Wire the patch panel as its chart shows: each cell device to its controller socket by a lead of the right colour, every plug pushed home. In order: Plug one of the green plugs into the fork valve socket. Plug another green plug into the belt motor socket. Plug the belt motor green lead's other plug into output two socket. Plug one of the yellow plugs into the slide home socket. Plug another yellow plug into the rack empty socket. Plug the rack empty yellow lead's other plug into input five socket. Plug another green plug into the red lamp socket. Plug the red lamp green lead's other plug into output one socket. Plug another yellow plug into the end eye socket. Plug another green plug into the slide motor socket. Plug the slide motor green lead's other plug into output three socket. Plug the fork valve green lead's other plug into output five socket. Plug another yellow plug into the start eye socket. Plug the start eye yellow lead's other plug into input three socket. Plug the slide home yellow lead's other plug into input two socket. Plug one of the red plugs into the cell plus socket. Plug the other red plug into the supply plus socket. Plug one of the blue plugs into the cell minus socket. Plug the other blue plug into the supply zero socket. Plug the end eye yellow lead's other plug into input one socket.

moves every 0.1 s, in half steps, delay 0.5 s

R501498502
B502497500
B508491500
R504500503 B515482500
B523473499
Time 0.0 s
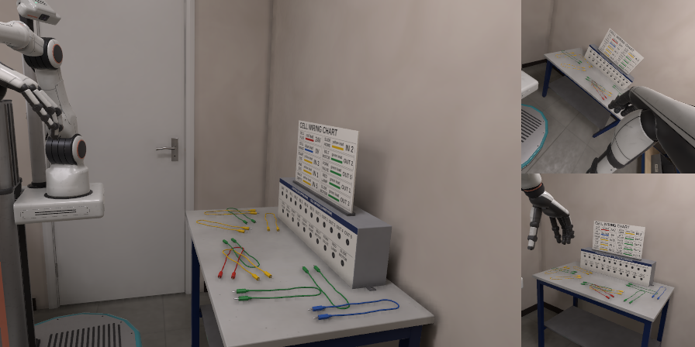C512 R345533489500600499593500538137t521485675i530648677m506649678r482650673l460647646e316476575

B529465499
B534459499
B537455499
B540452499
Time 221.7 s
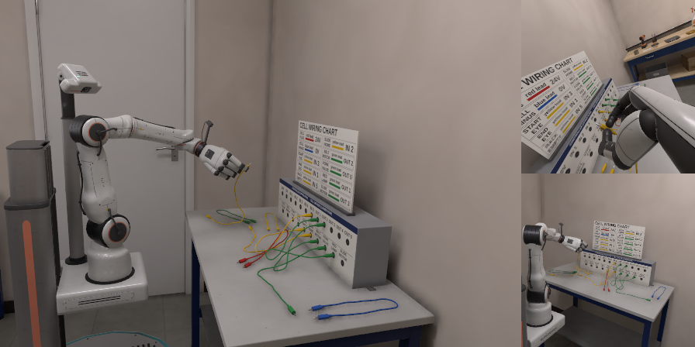C512 R491583624581553527532501405000t525553654i526578656m509564588r486562579l469559572e361537560

R565580495495500512500
R560580502496500509500
R559582505498500505500
R558578507499500503500
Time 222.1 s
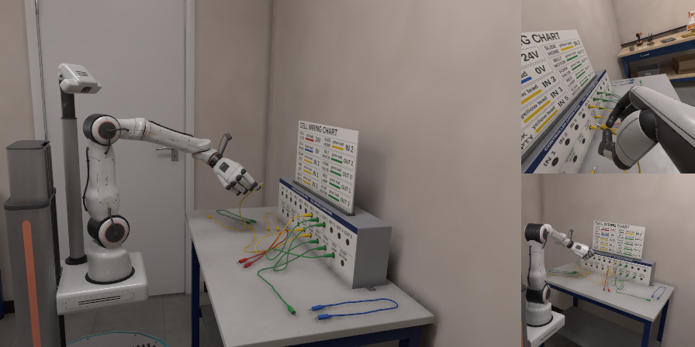C512 R505600617573564522527502404000t525553654i526578656m509564588r486562579l469559572e371537571

R557572508
R546554509
R532536510
R522520507
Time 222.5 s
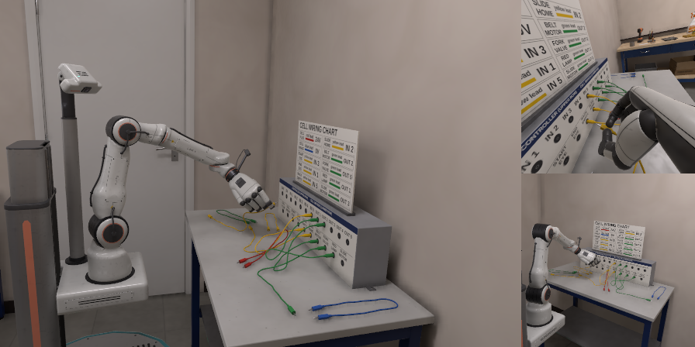C512 R518619616568571519526502403000t525553654i526578656m509564588r486562579l469559572e386540580

R512510505
R504502500
R503502501t504517490i503486492r499500499
Rt504513493i502490495m500501498r499501498l500501499
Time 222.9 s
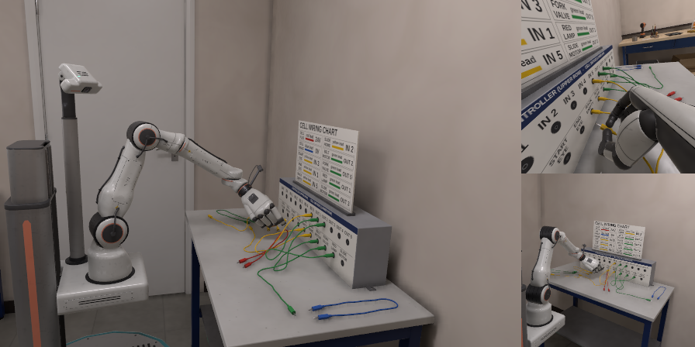C512 R529632617567572519526502403000t525553655i526578656m509564588r486562579l469559572e396543586

Rt503510495i501493497m500500499
Rr500500499l501500500
Rm500499501r500500501
hold
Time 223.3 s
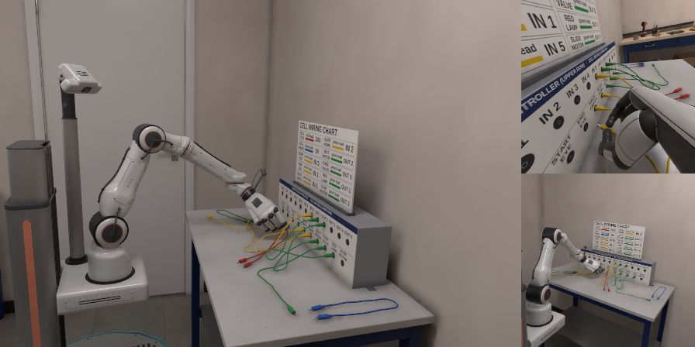C512 R532636618567572519526501403000t525553655i526578656m509564588r486562579l469559572e399545588

hold
R502496499497498511500
R504494500493498522500
R504494500493498524500t503511494i502491495m500500501r500499500l501500501
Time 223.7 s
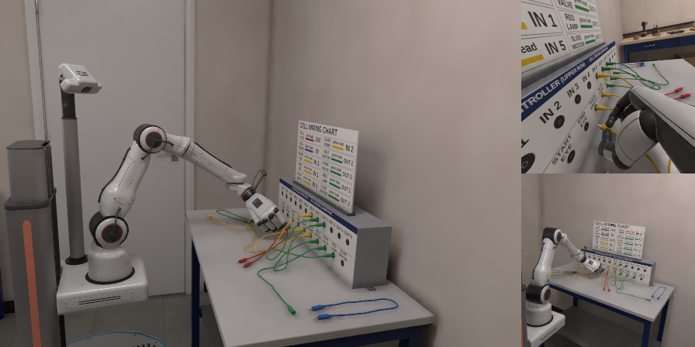C512 R532636618567572519526501403000t526553655i526578657m509564587r485562578l468560571e400545588

R503494501493498524500t502510495i501492496
R504494500494498523500t503512494i502490495
R505494502494498523500t502510495i501493497
R505496502494498523500t503512493i502491495
R504496503495498521500t503511494i502491496
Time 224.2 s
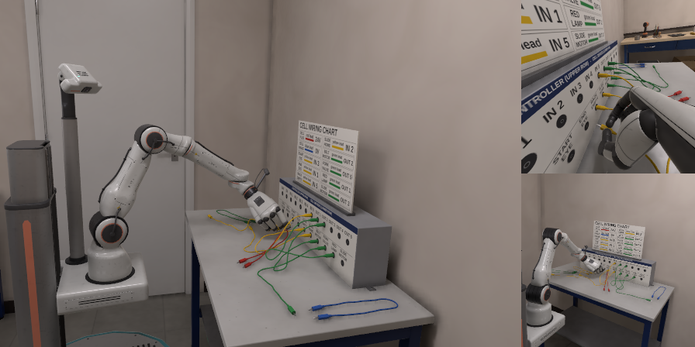C512 R533636619559579517527501404000t526553655i526578657m509564588r485562579l469560572e402547589

R504496500494498519500t503513493i502489494
R505496502495496516500t502510495i501492496r500501499
R505496502497498515500
R504496500496500514500
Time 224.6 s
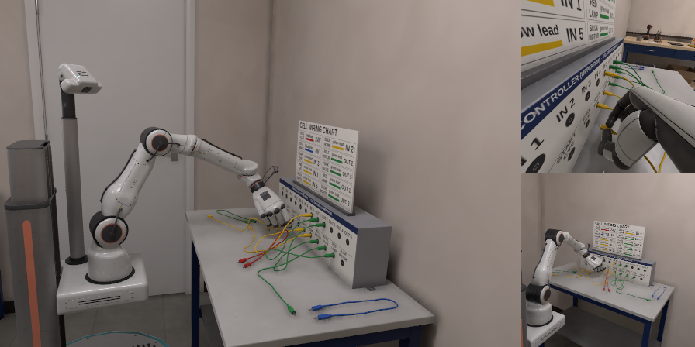C512 R533636619543589514528501404000t526553655i526578657m509564589r486561579l469560572e407550591

R507496501t503511494
R510498502t502510495
R509498500
R507498501
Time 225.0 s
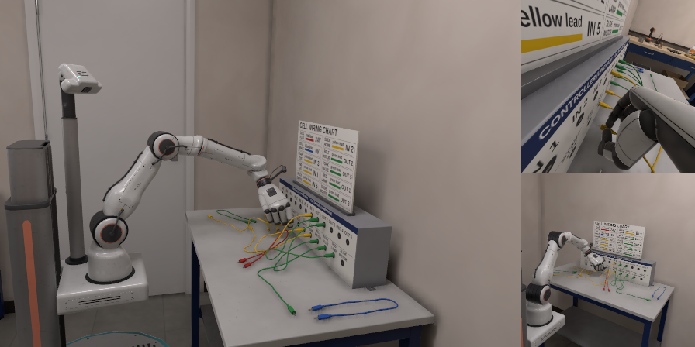C512 R533636619530595511530501405000t526553654i526578657m509564589r486562579l469560572e413554593

R505498502
R504498500
R504498500
R507498501
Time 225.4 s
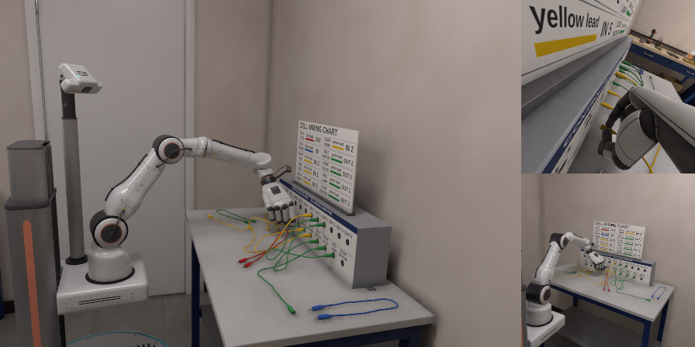C512 R535635620525596509529501404000t526553654i526578657m509564589r486562579l469560572e416556595

R507498501
R504498500
R503498501
Rt503512493i502491495
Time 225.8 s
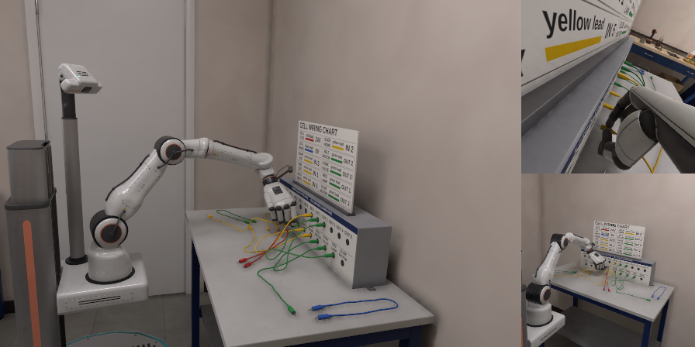C512 R537635620526596509529501404000t526553654i526578657m509564589r486562579l469560572e417557595

Rt503514492i502489494
Rt503516491i502487493
R502498499t503519490i503484491
R504498500502502499500t504521488i504482489
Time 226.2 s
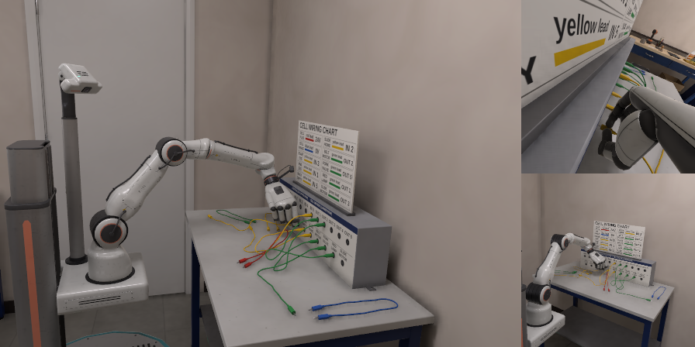C512 R538635621525596509530501404000t526553654i526578657m509564589r486562579l469560572e418558596

R508498502501506497500
R511498503501506497500
R511500503501504497500
R511498503501502497500
R513498502501502497500
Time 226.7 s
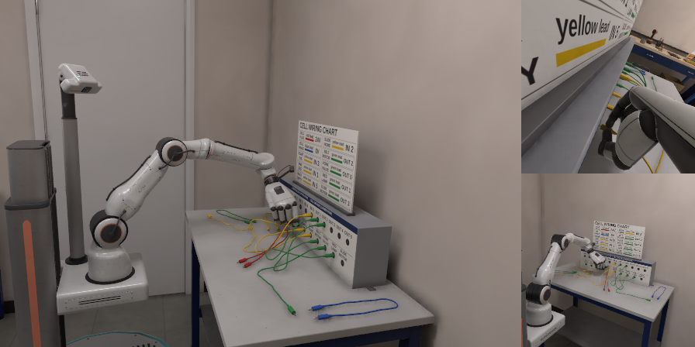C512 R538635621526596509530501404000t526553654i526578656m509564589r486562579l469560572e418558596

R514496504
R512496505
hold
Rt503520489i504480488
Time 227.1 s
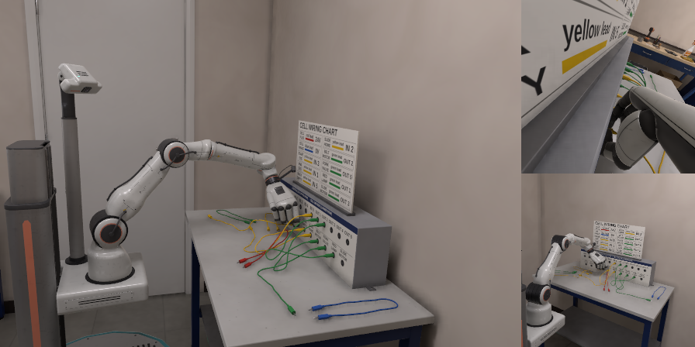C512 R540635621528596509526502403000t525553654i526578656m509564589r486562579l469560572e419560597

hold
hold
R504498503t502510495i501489494
R501498502t501500500i499500500l500500501
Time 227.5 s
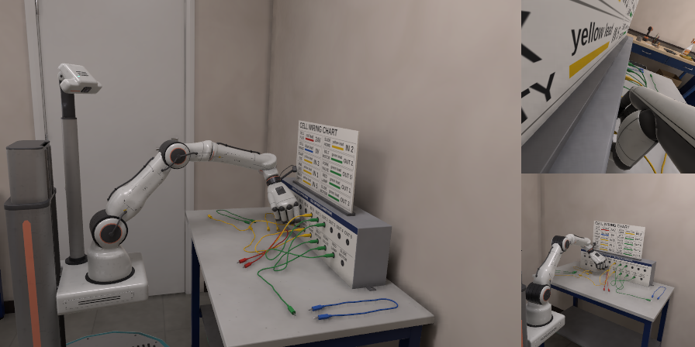C512 R541635622529595509524502403000t524554654i526579657m509564589r486562579l469560572e420561597

R500498500t501499500i500501500l500500501
R497498499t501498500i500501500l501500500
R489500497t501497500i500502499l501500500
R481500494501498497500t500496500
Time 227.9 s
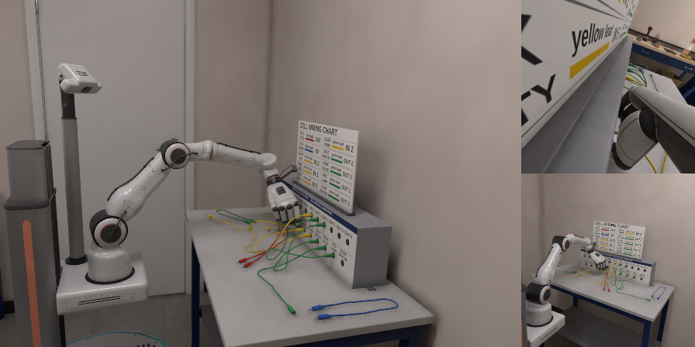C512 R541635622529595509525502403000t523554654i526579657m509564589r486562579l469560572e420561597

R477498492502498495500t500495500i499507499m500499506r500498505l501497503
R475496491502500495500i499507500m500499508r500499506l500498504
R479498491i499504500m500500508r500496509l501497508
R485498492501500497500m500500505r500499506l501499505
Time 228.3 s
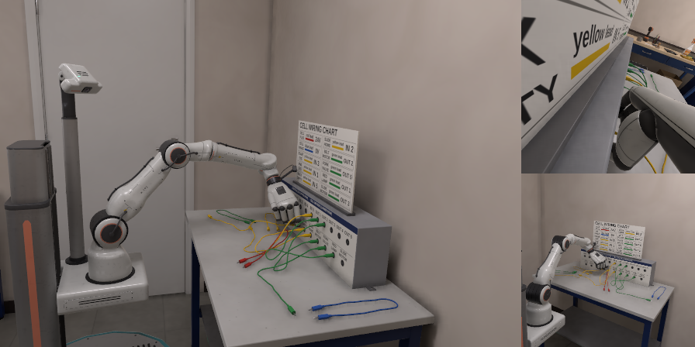C512 R540636622529595509525502403000t524552654i526581657m509564589r486562579l469560572e420560597

R488500495i500499500m500500503r500500503
R492498498m500500503r500500503l501500502
Rm500500503r500500503l500500502
Rm500500503l500500502
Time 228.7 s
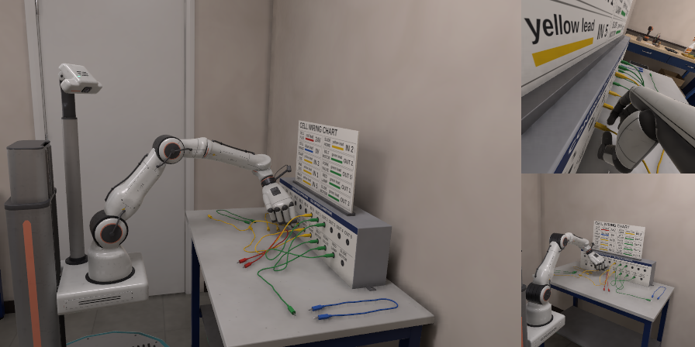C512 R536635620532594510526502403007t524547654i525588656m509563596r486560584l469557576e415556595

Rm500500503r500499502l500500502
Rm500500503l501500502
R497496499t500498500i500501500m500500503r500499502
R494486497
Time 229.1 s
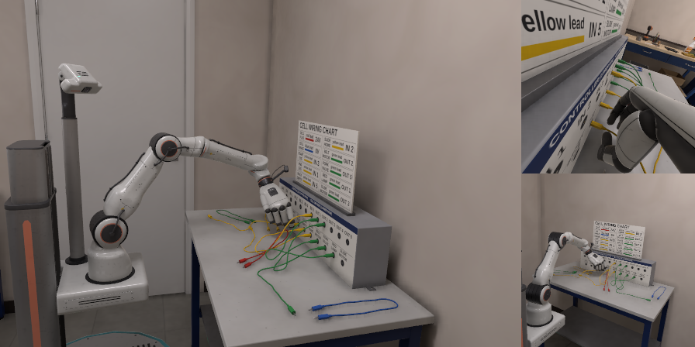C512 R534636620533594510526502403008t524546654i525588656m509562601r486559591l469556582e413554594

R486472499
R472456508
R456446519499502498500i500499500
R439454539499504498500
R429464558501506497500
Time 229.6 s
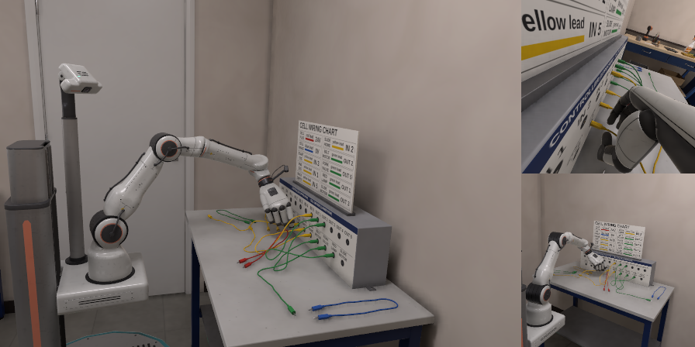C512 R534635620533594510526502403009t524546654i525589657m509562605r486557593l470556584e412554594

R425476567501508497500
R423484568499510498500
R422488571500510500500
R423490573502510499500
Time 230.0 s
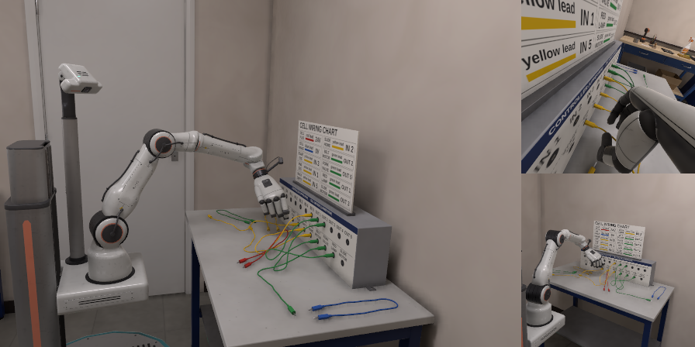C512 R525625624534593510525501403010t524545654i525589657m509562605r486557594l470556584e405549593

R421492572501510497500
R421494572499510498500
R422494574499510498500
R423494573501510497500
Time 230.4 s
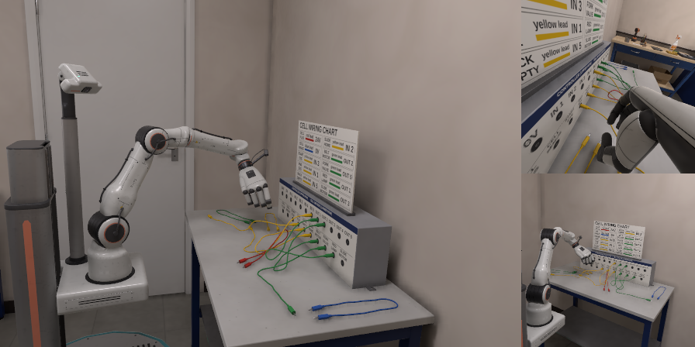C512 R508620640537593508518501402010t524544654i525589657m509562605r486557594l470556584e399548597

R421492572502510499500
R425490567500508500500
R432492564500506500500
R442494554502504499500
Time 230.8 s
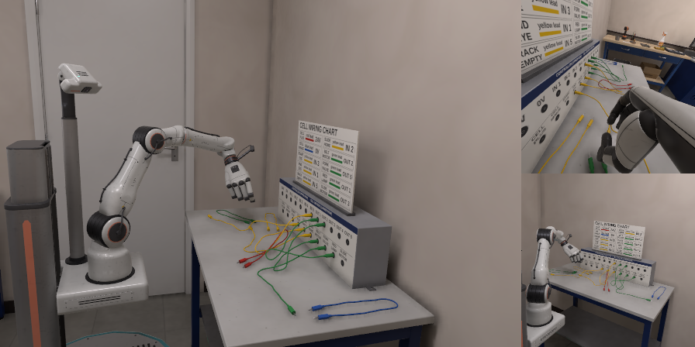C512 R491619656540591504510500401010t524544654i525588657m509562605r486557594l470556584e395549604

R460494535502502499500
R476496519500502500500
R490498510
R494498506
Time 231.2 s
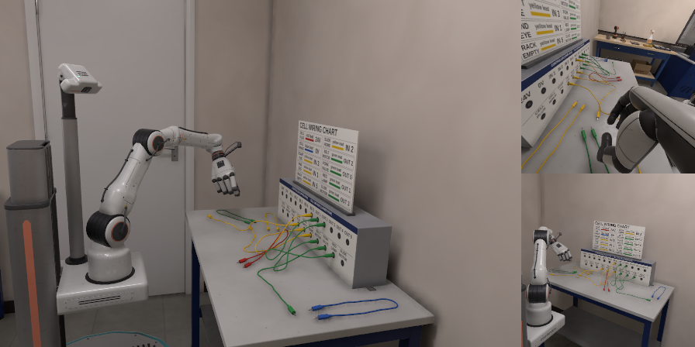C512 R476617669542591502504500400010t524544654i525588657m509562605r486557594l470556584e393552611

hold
hold
hold
B500496500
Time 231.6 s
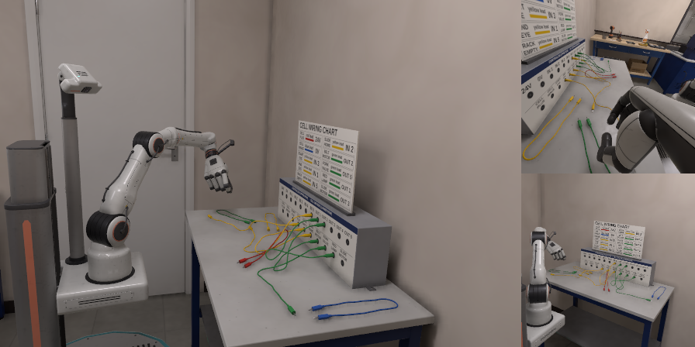C512 R469616676543590501502500400010t524544654i525588657m509562605r486557594l470556584e391555616

B501483500
B503468500
B504456500
R501498497 B504451500
B504454501
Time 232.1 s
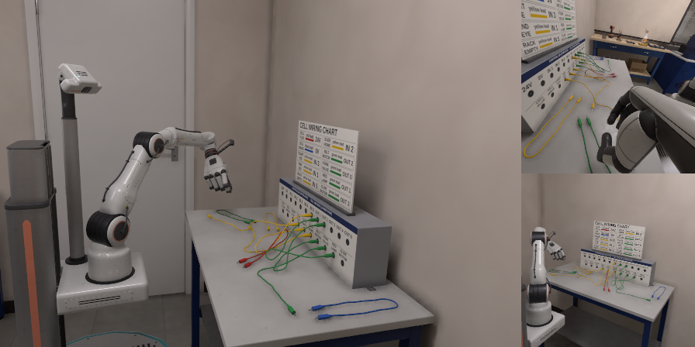C512 R468616677542591501502500400010t524544654i525588657m509562605r486557594l470556584e391555616

B503464501
B502480500
hold
hold
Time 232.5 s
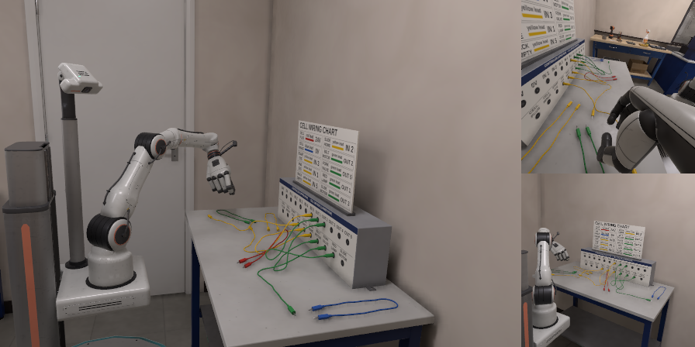C512 R474616666542591501502500400010t524544654i525588657m509562605r486557594l470556584e396555605

hold
hold
hold
R497510504500504500500
